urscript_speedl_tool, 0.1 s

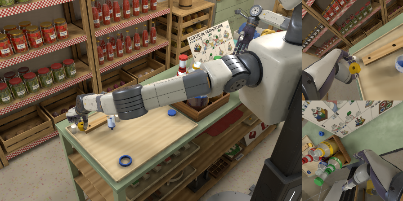R 489 693 1408, -48 33 -81, -1 92 39, 96, tips 15 -12 123, 21 106 124, 4 106 125, -13 107 122, -28 104 102. L -324 867 951, -1 100 -1, 74 0 -67, 32, tips 15 -21 124, 24 -69 126, 6 -69 125, -10 -41 58, -21 -41 52. Base. Camera 963, 0 61 80, 100 0 0

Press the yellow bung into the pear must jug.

speedl(in_tool([0.000, 0.000, 0.000, 0.00, 0.00, 0.00]), a=5) # right
rq_move(0) # right
set_thumb([0.000, 0.000, 0.000]) # right
set_index([0.000, 0.000, 0.000]) # right
set_middle([0.000, 0.000, 0.000]) # right
set_ring([0.000, 0.000, 0.000]) # right
set_little([0.000, 0.000, 0.000]) # right
speedl(in_tool([0.014, 0.009, -0.189, -0.01, 0.02, 0.04]), a=5) # left
rq_move(208) # left
set_thumb([-0.001, -0.012, -0.007]) # left
set_index([0.000, 0.000, 0.000]) # left
set_middle([0.000, 0.000, 0.000]) # left
set_ring([0.000, 0.000, 0.000]) # left
set_little([0.000, 0.000, 0.000]) # left
set_base([0.000, 0.000, 0.00])
